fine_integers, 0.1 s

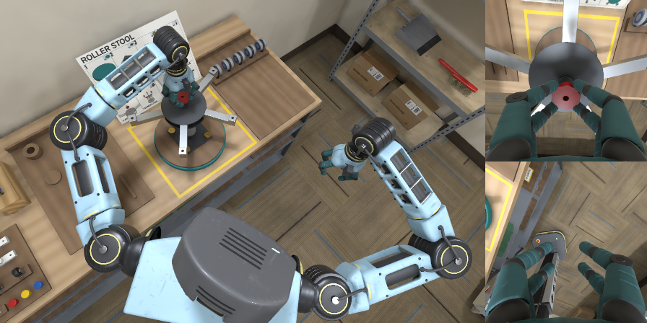R 404 -270 1126, 0 -1 -100, -12 -99 1, 36, tips 19 -26 131, 19 26 131, -19 26 131, -19 -26 131. L 551 233 1104, 0 0 -100, 80 -60 0, 19, tips 20 17 130, 19 -18 130, -19 -19 130, -19 18 130. Base. Camera 83 10 1861, 36 -1 -93, 19 -98 9
40410,-27030,112625,31284,-1837,-13,3636,1853,-2609,13105,1857,2647,13066,-1857,2626,13123,-1857,-2633,13099,55080,23256,110367,28059,14081,57,1897,1991,1722,13011,1857,-1795,13007,-1857,-1903,13032,-1857,1786,13028,0,0,0

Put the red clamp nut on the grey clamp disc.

40388,-27021,112634,31285,-1836,-10,3615,1853,-2605,13109,1857,2691,13059,-1857,2633,13117,-1857,-2631,13098,55068,23254,110213,28056,14080,55,382,1801,-184,12215,2157,1107,11407,-1557,1294,11234,-1557,-1119,11428,-1,0,-1
